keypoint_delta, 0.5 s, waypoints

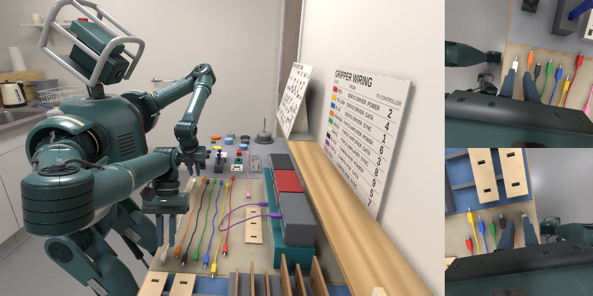R -148 449 512, -1 93 -38, -100 1 5, 18. L -115 450 901, 6 94 33, 99 -1 -14, 18. Base. Camera 506, 0 36 93, 100 1 0

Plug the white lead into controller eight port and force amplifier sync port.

R494507500493499497493498500 L495506505496500504495499500 B500500500
